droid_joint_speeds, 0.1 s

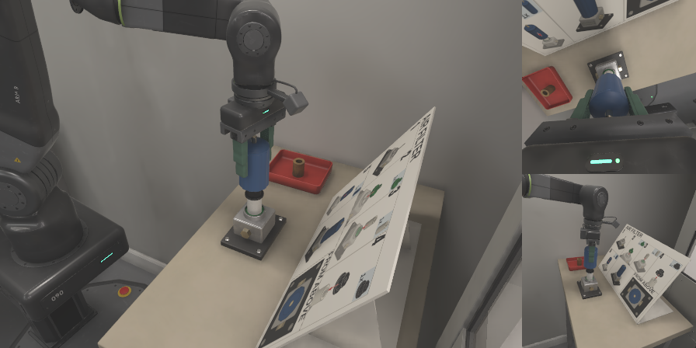R joints -33 24 73 0 83 -140, 499 208 1058, -1 0 -100, -12 -99 1, 53. Torso joints 384. Camera 815 -247 1443, -44 67 -60, 83 55 0

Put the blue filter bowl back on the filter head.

[0.00, 0.00, 0.01, 0.00, -0.02, 0.00, 0.61, 0.000]
